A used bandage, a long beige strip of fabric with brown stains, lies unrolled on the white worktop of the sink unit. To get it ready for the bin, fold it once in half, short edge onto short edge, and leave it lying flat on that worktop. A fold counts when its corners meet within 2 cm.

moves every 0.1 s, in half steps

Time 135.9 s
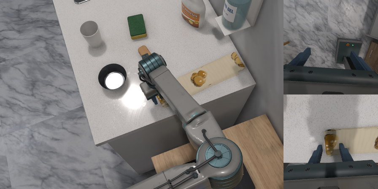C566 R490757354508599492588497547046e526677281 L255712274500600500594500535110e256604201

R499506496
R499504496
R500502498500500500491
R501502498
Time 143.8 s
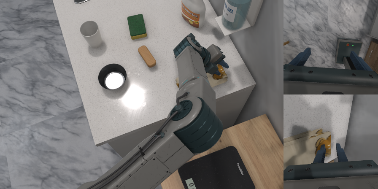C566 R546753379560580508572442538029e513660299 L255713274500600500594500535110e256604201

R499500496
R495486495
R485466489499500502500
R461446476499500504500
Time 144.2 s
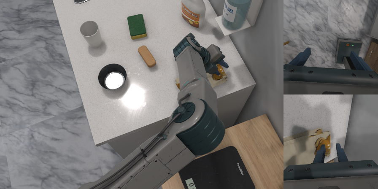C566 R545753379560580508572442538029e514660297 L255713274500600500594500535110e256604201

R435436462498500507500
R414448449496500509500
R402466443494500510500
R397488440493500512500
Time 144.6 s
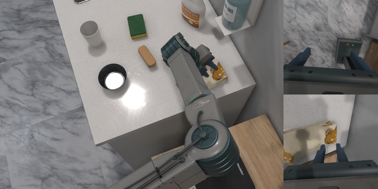C566 R532743371555583506575447539030e522665286 L255712274500600500594500535110e256604201

R398506442493500512500
R412534449
R431556459497500505500
R456560471
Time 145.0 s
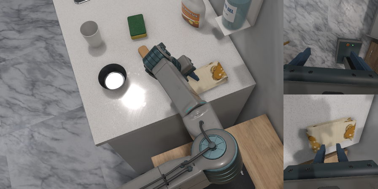C566 R517748363551586504578452541030e524669284 L255713274500600500594500535110e256604201

R478546485499500502500
R492526492
hold
hold
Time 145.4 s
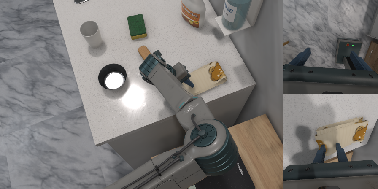C566 R514755362550586503578453541029e521665287 L255713274500600500594500535110e256604201

hold
hold
hold
R497482505500500500505
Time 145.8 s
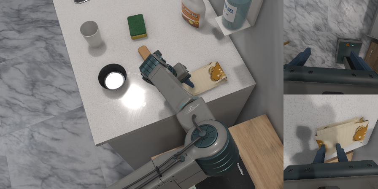C566 R514755362550587503578453541029e521665287 L255713274500600500594500535110e256604201

R492462510500500500526
R483430514
R476404510500500500540
R471386501500500500540
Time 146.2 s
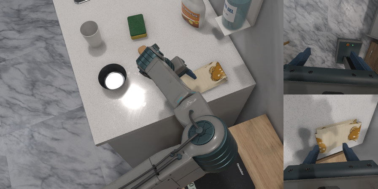C566 R511745364550587503578453542073e520659288 L255713274500600500594500535110e256604201

R475386492500500500537
R480410486
R487438487
R494468491
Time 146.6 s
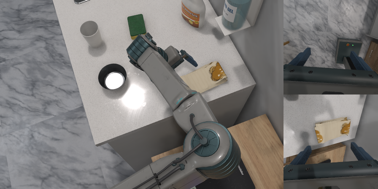C566 R508730363550587503578453542110e521656284 L255713274500600500594500535110e256604201

hold
hold
hold
hold
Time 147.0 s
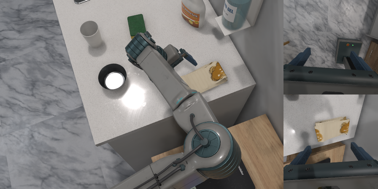C566 R507728363550587503578454542110e521656284 L255713274500600500594500535110e256604201

R514498497498502499463
R533502500496502499460
R563512503491504498460
R586522506487506497460
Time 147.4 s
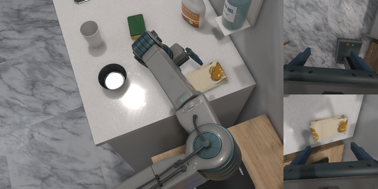C566 R512728363550586500578454542110e522658283 L255713274500600500594500535110e256604201

R598532505485508497500
R601536502485508497460
R597542499489506498460
R594546498492504500460
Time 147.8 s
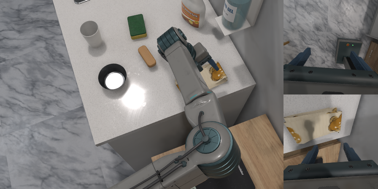C566 R531736364551585490580457542070e522661285 L255713274500600500594500535110e256604201

R589556495494502499460
R584562492494502501460
R574572491496500501460
R560572494
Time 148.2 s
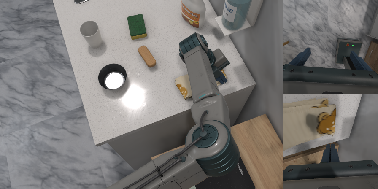C566 R545746364550586486581460543001e522665287 L255712274500600500594500535110e256604201

R540562495
R522542499
R505522505504498501500
R495506514507496502500
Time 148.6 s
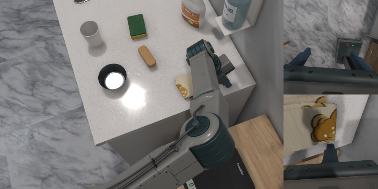C566 R550756364550586486581460543000e519665291 L255713274500600500594500535110e256604201

R488500519512496505500
R485496522512494505500
R486498520512496505500
R489498515507496504500
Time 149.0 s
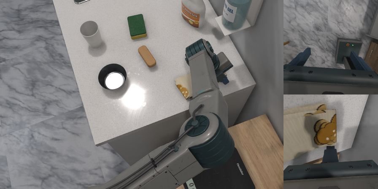C566 R548757368547588494581459543000e519665292 L255713274500600500594500535110e256604201

R494496508505498503500
hold
hold
hold
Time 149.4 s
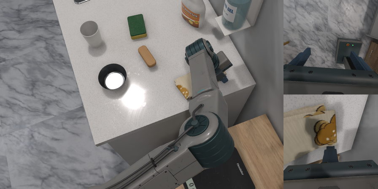C566 R547757369546588495581460543000e519665292 L255713274500600500594500535110e256604201

R498482492499500496500
R495464487497502495527
R480434486496504493500
R462412488498504490540
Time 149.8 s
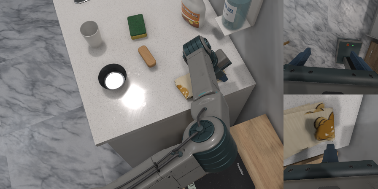C566 R546750368549587493580458543000e520665289 L255713274500600500594500535110e256604201

R443402493500502490540
R429404496502500491540
R419414499505498495540
R417424497508498498540
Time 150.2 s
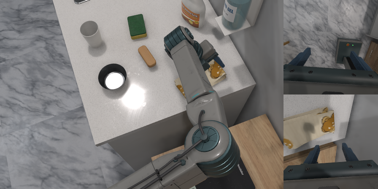C566 R535736368553585494578454542062e521662286 L255713274500600500594500535110e256604201

R431444496506498501540
R452462495505498503529
R474482496
R489492497
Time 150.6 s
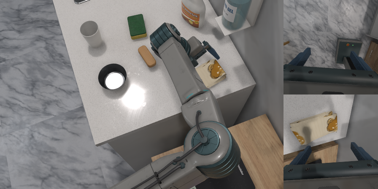C566 R525728368552585498578453541110e521658285 L255713274500600500594500535110e256604201

hold
hold
hold
hold
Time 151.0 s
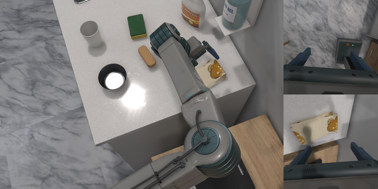C566 R525729368552585498578453542110e521658285 L255713274500600500594500535110e256604201

hold
hold
hold
hold
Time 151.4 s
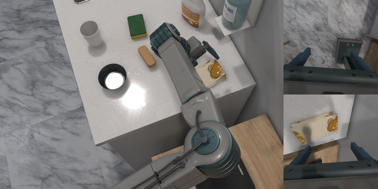C566 R525729368552585498578453541110e521658285 L255713274500600500594500535110e256604201

done
